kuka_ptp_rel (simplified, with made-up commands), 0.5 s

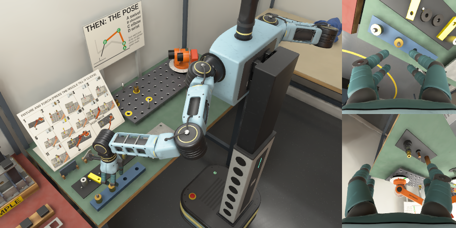R joints 98 144 -111 135 96 -62 -140, 249 -418 1042, 41 29 -87, -58 81 0, 112, tips 19 -66 131, 19 66 131, -19 66 131, -19 -66 131. L joints 102 130 -114 102 -100 77 -84, 175 610 978, 0 -1 -100, 51 -86 1, 39, tips 19 27 131, 19 -28 131, -19 -27 131, -19 27 131. Torso joints 828. Base. Camera -443 941 1987, 48 -52 -70, -74 -68 -1

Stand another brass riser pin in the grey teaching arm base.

R: PTP_REL {A1 -0.01, A2 0.06, A3 0.02, A4 0.04, A5 0.01, A6 -0.01, A7 -0.03}
L: PTP_REL {A1 0.11, A2 -1.01, A3 -2.87, A4 -1.47, A5 -0.12, A6 -2.88, A7 0.02}
L: GRIP(39.2)
